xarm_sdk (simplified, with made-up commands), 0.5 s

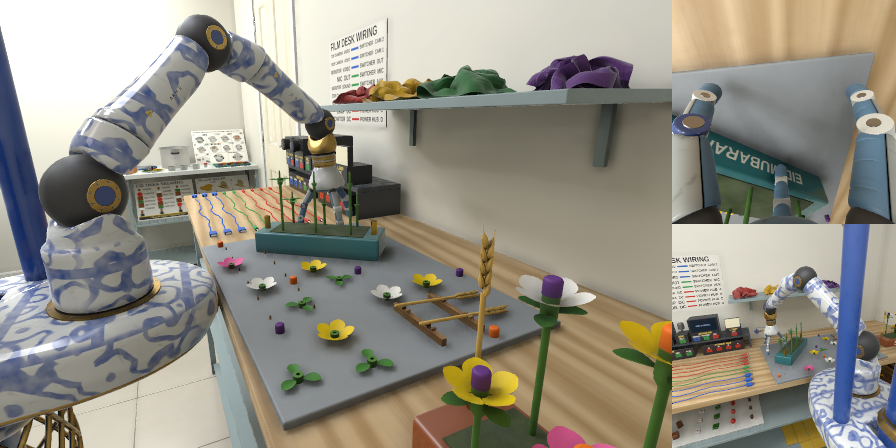R 554 243 46, 8 0 -100, 84 -54 7, 142, tips 0 -82 147, 71 41 147, -73 37 146. Base. Camera 177 -672 323, 38 88 -28, 92 -40 -3
arm.set_servo_cartesian([554.1, 242.9, 46.2, 175.9, -2.3, 57.3])
arm.set_gripper_position(850)
arm.move_thumb(0.0, -82.2, 146.6)
arm.move_index(70.7, 40.9, 146.9)
arm.move_middle(-73.3, 36.8, 146.3)
base.move(0.0, 0.0, 0.0)

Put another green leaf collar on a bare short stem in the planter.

arm.set_servo_cartesian([569.5, 263.6, 77.7, 175.8, -2.3, 56.1])
arm.move_thumb(0.0, -81.5, 146.8)
arm.move_index(70.7, 40.8, 147.0)
arm.move_middle(-73.5, 40.7, 146.0)
base.move(0.2, 0.1, 0.0)
